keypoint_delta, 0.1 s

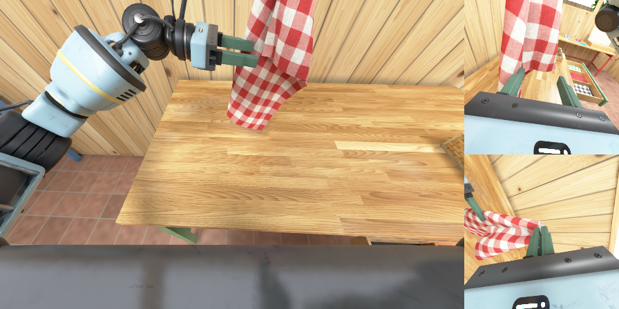R 88 -77 397, 1 47 88, 9 -88 46, 3. L 39 151 379, 99 17 3, 3 -1 -100, 66. Base. Head 0 55. Camera 1250, 0 82 57, 100 0 0

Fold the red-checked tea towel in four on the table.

R500500500500496502499503498 L500500500500500500500500500 B500500500
